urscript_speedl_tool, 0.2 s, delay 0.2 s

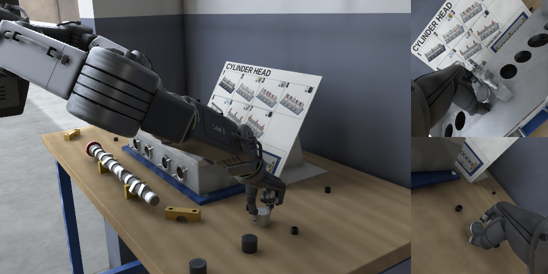R 105 419 793, 0 100 0, 75 0 67, 17, tips 12 18 104, 13 59 105, 6 38 53, -9 36 47, -18 35 43. L -104 328 1164, 0 100 0, -92 0 -40, 29, tips 12 -10 104, 13 -67 105, 5 -37 58, -8 -34 52, -18 -33 47. Base. Camera 442, -1 30 95, 100 3 0

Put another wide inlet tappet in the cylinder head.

speedl(in_tool([0.089, -0.062, -0.150, 0.00, 0.00, 0.00]), a=5) # right
rq_move(248) # right
set_thumb([0.000, 0.000, 0.000]) # right
set_index([0.000, 0.000, 0.000]) # right
set_middle([0.000, 0.000, 0.000]) # right
set_ring([0.000, 0.000, 0.000]) # right
set_little([0.000, 0.000, 0.000]) # right
speedl(in_tool([-0.091, -0.063, -0.059, 0.00, 0.00, 0.02]), a=5) # left
rq_move(142) # left
set_thumb([0.000, 0.020, 0.000]) # left
set_index([0.000, -0.022, 0.000]) # left
set_middle([0.000, 0.000, 0.000]) # left
set_ring([0.000, 0.000, 0.000]) # left
set_little([0.000, 0.000, 0.000]) # left
set_base([0.000, 0.000, 0.00])
